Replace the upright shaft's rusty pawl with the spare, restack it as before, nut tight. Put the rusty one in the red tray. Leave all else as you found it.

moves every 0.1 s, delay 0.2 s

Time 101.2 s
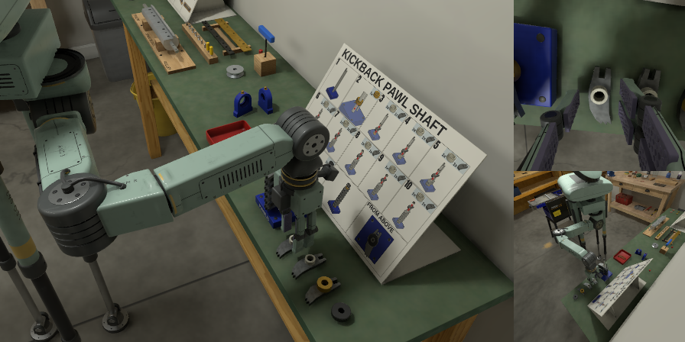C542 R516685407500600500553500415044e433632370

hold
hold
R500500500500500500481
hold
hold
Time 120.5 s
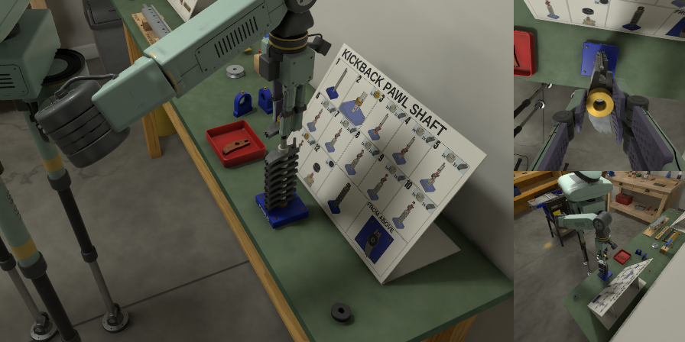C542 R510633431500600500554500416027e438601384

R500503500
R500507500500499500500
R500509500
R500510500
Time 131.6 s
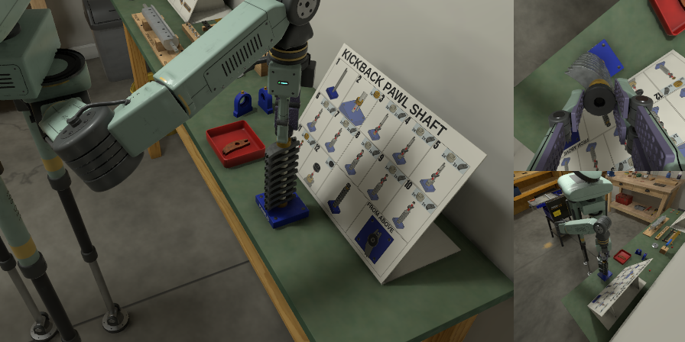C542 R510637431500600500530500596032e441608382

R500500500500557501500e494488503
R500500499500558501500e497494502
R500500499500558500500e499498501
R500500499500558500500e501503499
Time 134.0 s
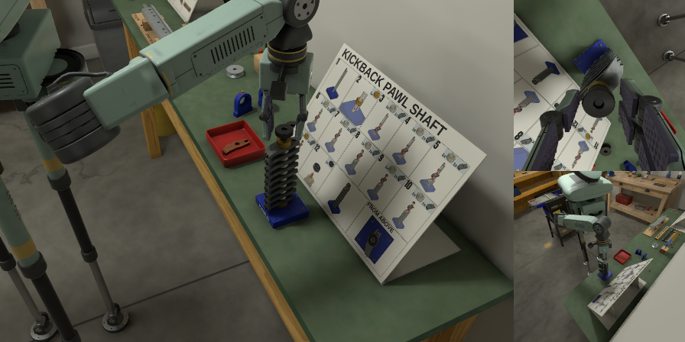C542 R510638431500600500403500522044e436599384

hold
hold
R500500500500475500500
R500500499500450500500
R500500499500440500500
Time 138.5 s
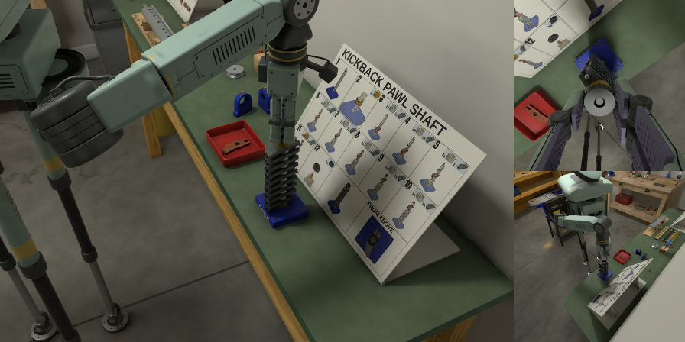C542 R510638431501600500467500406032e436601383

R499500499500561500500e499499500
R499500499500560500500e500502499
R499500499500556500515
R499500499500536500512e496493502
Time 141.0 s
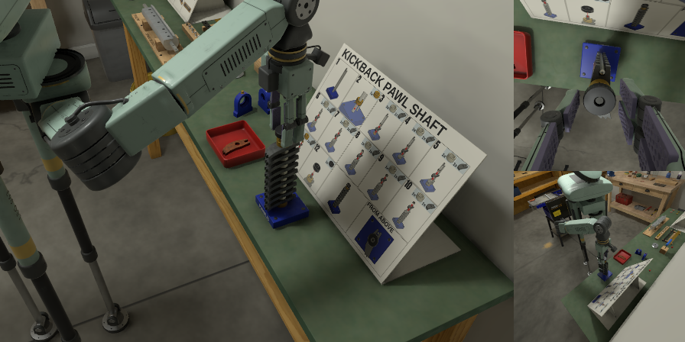C542 R510638431500600500563500422044e441609381

R500500501500439500500e502503500
R500500500500441500500e499498500
R500500500500441500500e500500500
R500500499500440500500e499499500
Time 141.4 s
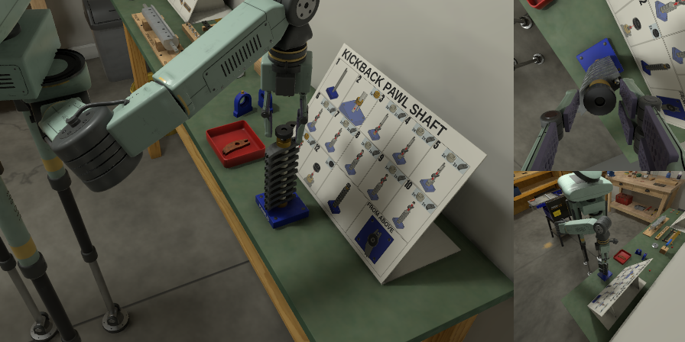C542 R510638431500600500600500501044e442610381

R500500500500439500500e499499500
R500500500500440500500e500500500
R500500500500441500500e499498500
R500500500500444500484e500500500
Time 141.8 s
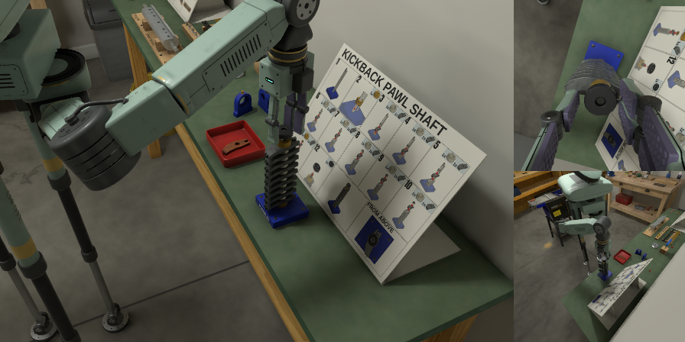C542 R510638431500600500562500579044e441609381

R500500500500463500500
R500500500500488500500
R500500500500521500500
R500500500500546500500
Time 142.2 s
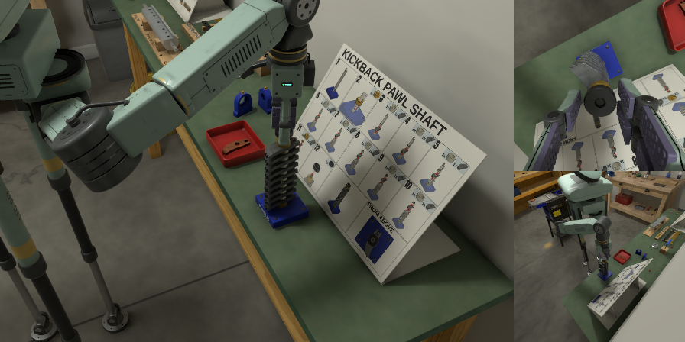C542 R510638431500600500501500600037e442610381

R500500500500559500500e487477505
R500500500500560500500
R500500499500560500500e493488503
R500500499500560500500e498496501
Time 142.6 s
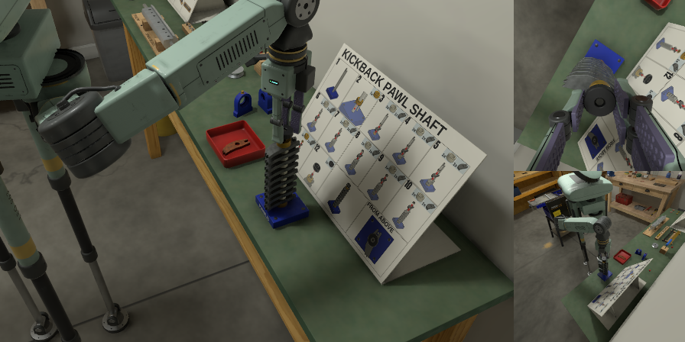C542 R510638431500600500563500578032e438604382

R500500499500560500500e499498501
R500500499500560500500e501501500
R500500499500560500500e500499500
R500500499500560500500e500499500
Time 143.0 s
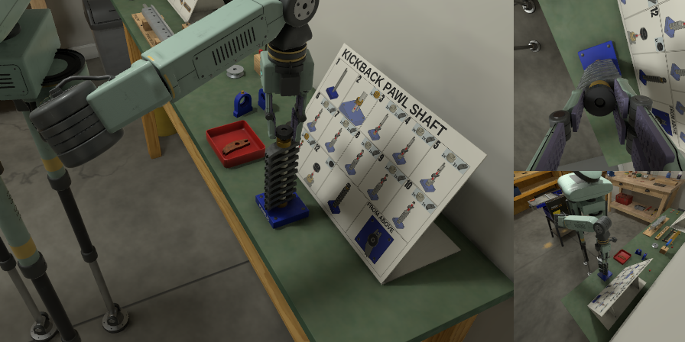C542 R510638431500600500600500500032e436601383

R500500499500560500500e502503499
R500500499500560501500e499499501
R500500499500560501500e499499500
R500500499500561500500e501503499
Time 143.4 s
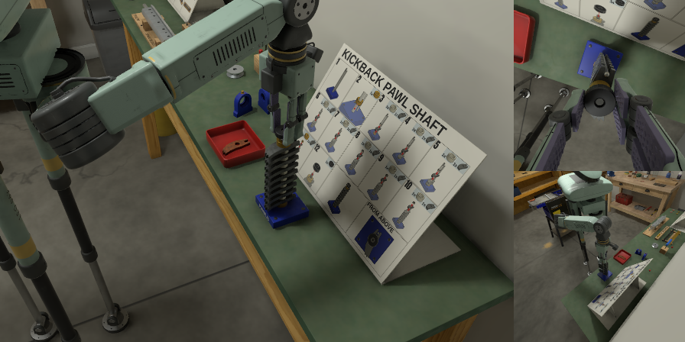C542 R510638431500600500563500422032e437601383

R499500499500559500500e499500500
R499500499501559500500e499500500
R499500499501561500500e500501499
R499500499501560501500e500500499
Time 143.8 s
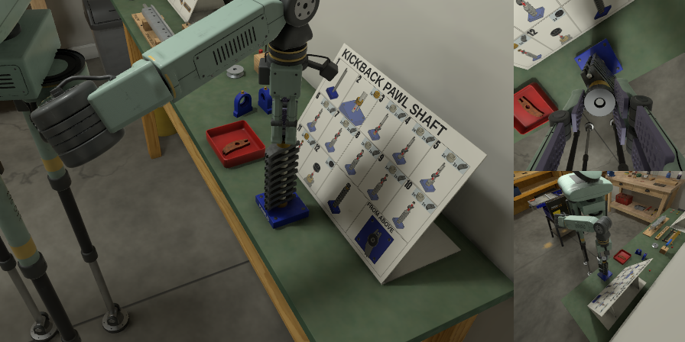C542 R510638431500600500478500402032e437601383

R499500499501559501500e500501499
R499500499500560500500e500501499
R499500499500560500500e500501500
R499500499500557500515e499498501
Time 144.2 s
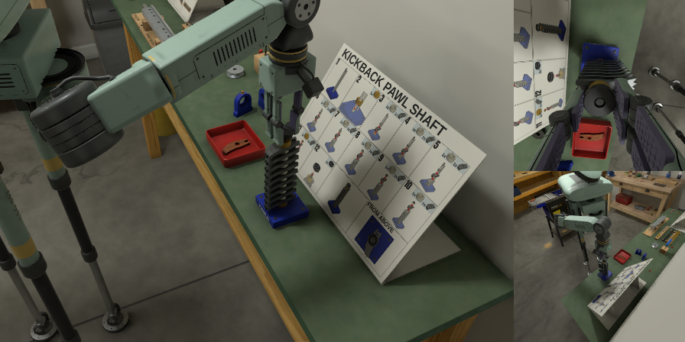C542 R510638431500600500410500455032e436601383

R499500500500537500512
R499500500500515500500
R500500500500504500500
hold
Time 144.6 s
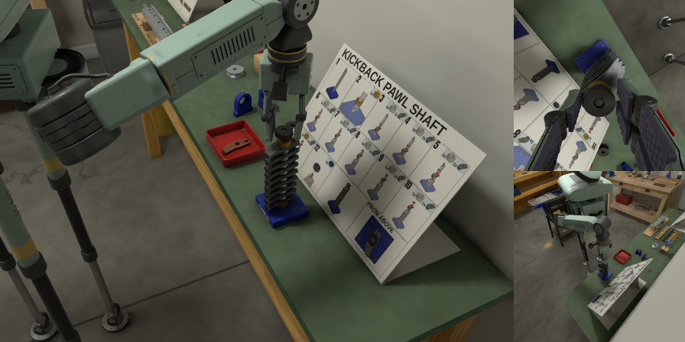C542 R510638431500600500402500521042e436600384

hold
hold
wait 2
R500500500500475500500e508513496
R500500500500450500500
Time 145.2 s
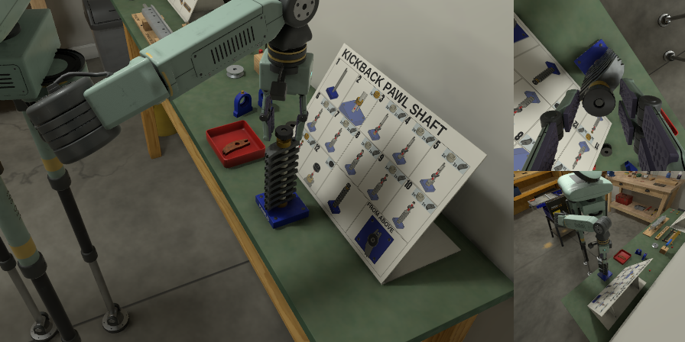C542 R510638431500600500403500522044e436599384

R500500500500441500500
R500500500500441500500
R500500500500440500500e507510499
R500501500499440500500e502503500
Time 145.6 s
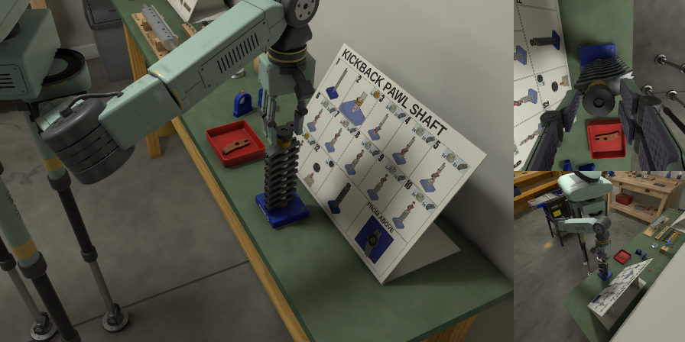C542 R510638431500600500411500455044e439606382

R500500500499440500500e500499501
R500500500500441500500e499498500
R500500500500440500500e500501499
R500500500500439500500e501501500
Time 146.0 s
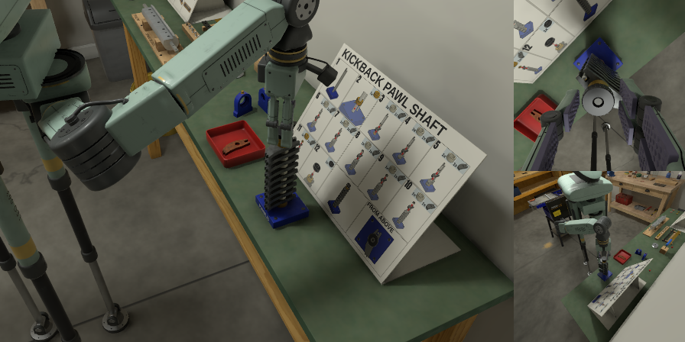C542 R510638431500600500479500402044e441609381

R500500500500441500500e501502500
R500500500500441500500e499499500
R500500500500441500500e500500500
R500500500500441500500e499499500
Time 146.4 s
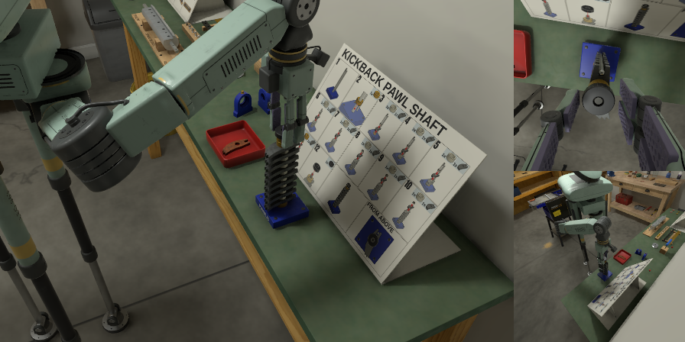C542 R510638431500600500564500423044e441610381

R500500500500441500500e499499500
R500500500500440500500e500500500
R500500500500439500500e499498500
R500500500500440500500e501502500
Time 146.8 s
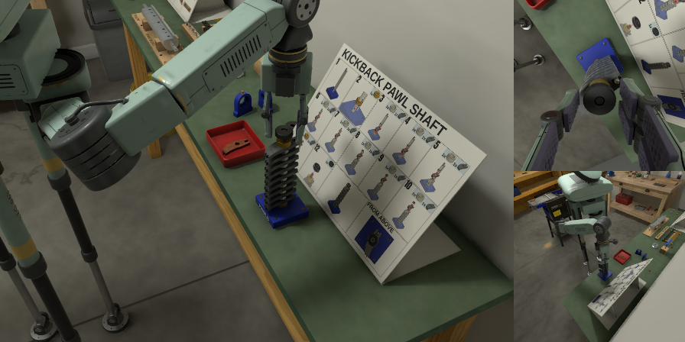C542 R510638431500600500600500500044e441609381

R500500500500441500500e500501500
R500500500500440500500e501503499
R500499500500441500500e499498500
R500500500500443500484
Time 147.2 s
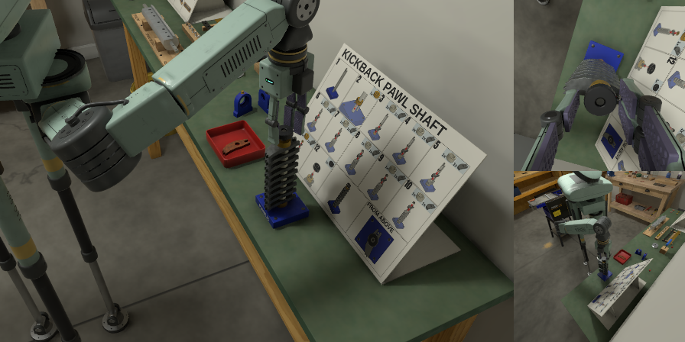C542 R510638431500600500562500578044e441610381

R500500500500464500500e503506499
R500501500500489500500
R500500500500520500500
R500500500500547500500
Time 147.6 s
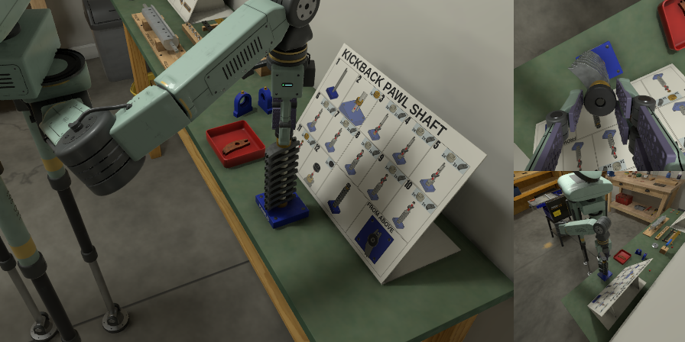C542 R510638431500600500501500600033e442611381

R500500500500558500500
R500500500500561500500e486475506
R500500499500560500500e489480505
R500500499500559500500e495491503
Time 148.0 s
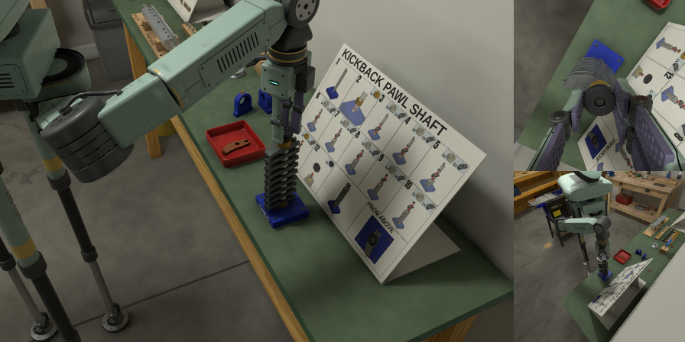C542 R510638431500600500563500577032e439606382

R500500499500561500500e500501500
R500500499500560500500e500500500
R500500499500559500500e500498501
R500500499500560500500e502503499
